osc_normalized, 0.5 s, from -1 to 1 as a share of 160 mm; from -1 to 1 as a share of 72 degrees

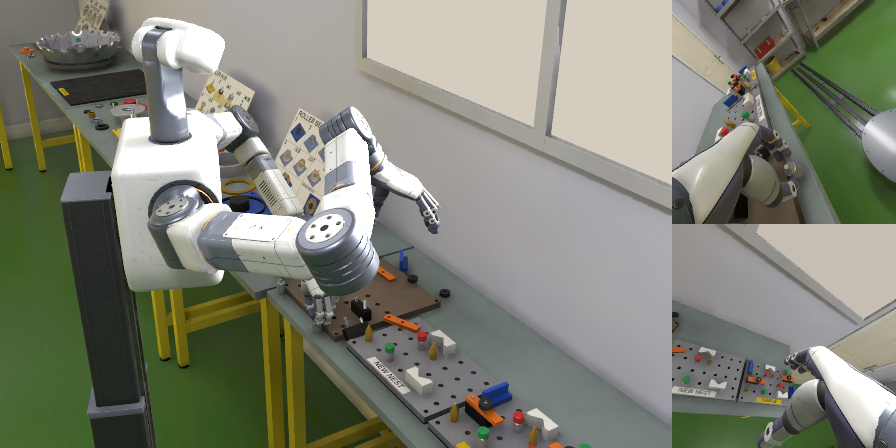R 460 -150 454, 0 0 -100, 100 0 0, 96, tips 15 -12 123, 21 106 124, 4 106 125, -13 107 122, -28 104 102. L 347 213 31, 1 -3 -100, -37 93 -3, 32, tips 15 -23 124, 23 -71 126, 6 -71 125, -10 -41 66, -21 -39 60. Base. Camera 133 -1459 1126, 14 88 -44, 99 -16 -1

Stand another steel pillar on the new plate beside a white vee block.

[0.000, 0.000, 0.000, 0.000, 0.000, 0.000, -1.00, 0.000, 0.000, 0.000, 0.000, 0.000, 0.000, 0.000, 0.000, 0.000, 0.000, 0.000, 0.000, 0.000, 0.000, 0.000, -0.001, 0.001, -0.073, 0.000, 0.000, 0.000, 0.61, 0.001, -0.046, -0.002, 0.000, 0.035, 0.000, 0.000, 0.055, -0.002, 0.000, 0.000, 0.000, 0.000, 0.000, 0.000, 0.000, 0.000, 0.000]
